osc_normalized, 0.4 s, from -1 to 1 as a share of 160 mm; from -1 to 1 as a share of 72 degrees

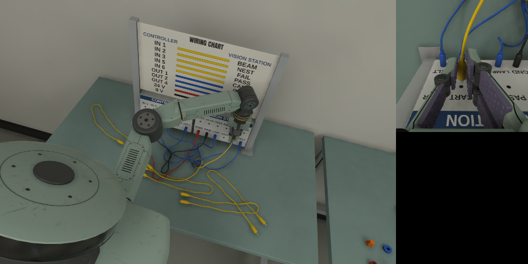R 791 -293 137, 12 0 -99, 0 100 0, 12. Base. Camera -32 -233 1041, 66 8 -75, 24 -96 12

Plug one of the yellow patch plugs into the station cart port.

[0.030, -0.006, 0.000, 0.000, 0.000, 0.000, 1.00, 0.000, 0.000, 0.000]
